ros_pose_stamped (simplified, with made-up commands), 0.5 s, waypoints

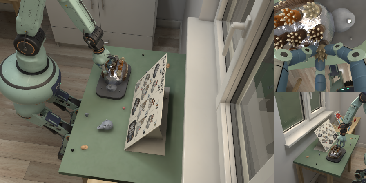R 311 47 118, 14 12 -98, -72 -67 -18, 13, tips 0 -14 145, 14 8 146, -12 7 146. Base. Camera 587 -961 1210, -6 62 -78, 99 13 2
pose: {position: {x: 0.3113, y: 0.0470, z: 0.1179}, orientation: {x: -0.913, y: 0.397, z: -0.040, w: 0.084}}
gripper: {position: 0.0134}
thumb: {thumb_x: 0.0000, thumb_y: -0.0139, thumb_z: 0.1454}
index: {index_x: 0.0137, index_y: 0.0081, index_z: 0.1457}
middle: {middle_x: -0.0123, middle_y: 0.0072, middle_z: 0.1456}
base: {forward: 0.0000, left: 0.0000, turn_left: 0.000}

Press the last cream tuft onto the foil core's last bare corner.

pose: {position: {x: 0.3112, y: 0.0471, z: 0.1100}, orientation: {x: -0.913, y: 0.397, z: -0.040, w: 0.084}}
gripper: {position: 0.0000}
thumb: {thumb_x: 0.0000, thumb_y: -0.0041, thumb_z: 0.1408}
index: {index_x: -0.0051, index_y: -0.0009, index_z: 0.1347}
middle: {middle_x: 0.0069, middle_y: 0.0005, middle_z: 0.1347}
base: {forward: 0.0000, left: -0.0002, turn_left: 0.000}
